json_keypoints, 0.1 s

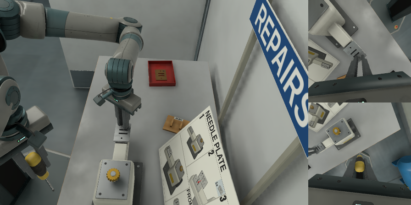R 397 -139 292, 0 0 -100, -42 -91 0, 29. L 499 162 124, -1 0 -100, -94 33 1, 15. Base. Camera 724 -343 870, -15 64 -75, 96 27 4
{"right": {"points": [396.6, -138.7, 411.5, 406.9, -116.7, 291.5, 386.2, -160.9, 291.5]}, "left": {"points": [499.5, 162.0, 244.2, 482.2, 167.8, 124.3, 515.1, 156.2, 124.1]}, "base": [0.0, 0.0, 0.000]}

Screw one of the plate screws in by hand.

{"right": {"points": [396.6, -138.4, 411.8, 400.8, -129.6, 291.7, 392.3, -147.7, 291.8]}, "left": {"points": [499.1, 162.4, 243.3, 481.2, 158.5, 123.4, 515.3, 165.5, 123.2]}, "base": [0.1, 0.0, 0.000]}
